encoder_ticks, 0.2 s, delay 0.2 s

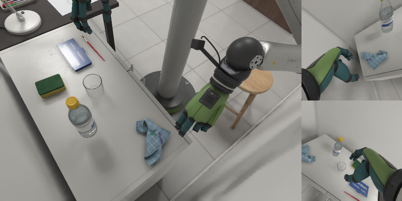R joints 65 18 -58 114 37 -100 72, 514 26 289, 4 20 -98, 100 5 6, 58, tips 15 10 124, 24 81 126, 6 84 125, -10 40 66, -21 38 60. L joints 11 63 -6 118 48 -76 33, 495 393 182, 1 0 -100, -100 -9 -1, 58, tips 15 -10 124, 24 -81 126, 6 -84 125, -10 -40 67, -22 -40 59. Camera 749 451 684, -38 -31 -87, -71 70 6
2793,2255,1388,3348,2471,911,2871,58,15,10,124,24,81,126,6,84,125,-10,40,66,-21,38,60,2175,2761,1978,3391,2593,1184,2428,58,15,-10,124,24,-81,126,6,-84,125,-10,-40,67,-22,-40,59

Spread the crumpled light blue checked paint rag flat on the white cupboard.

2730,2218,1378,3386,2351,882,3052,37,15,19,124,24,72,126,6,72,125,-10,40,66,-21,38,60,2143,2736,1939,3348,2611,1296,2298,41,15,-19,124,24,-74,126,6,-75,125,-10,-40,66,-21,-40,59
